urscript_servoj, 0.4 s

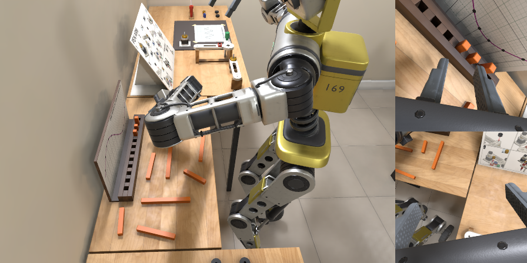R joints 41 64 11 129 -76 110 -172, 335 -279 377, 41 41 -82, 71 -70 1, 110. L joints 74 25 -103 109 -154 92 -32, 485 101 92, 67 24 -70, 65 -63 42, 34. Torso joints 440. Base. Camera 101 781 769, 21 -69 -69, -96 -29 0
servoj([0.7098, 1.1151, 0.1950, 2.2477, -1.3179, 1.9125, -3.0104]) # right
rq_move(0) # right
servoj([1.2941, 0.4328, -1.8041, 1.8964, -2.6801, 1.6110, -0.5640]) # left
rq_move(176) # left
set_torso([0.440])
set_base([0.000, 0.000, 0.0000])

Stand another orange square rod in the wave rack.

servoj([0.7084, 1.1150, 0.1958, 2.2482, -1.3184, 1.9122, -3.0107]) # right
servoj([1.3353, 0.4071, -1.8525, 1.9182, -2.6494, 1.6279, -0.2060]) # left
set_base([0.000, 0.000, -0.0003])
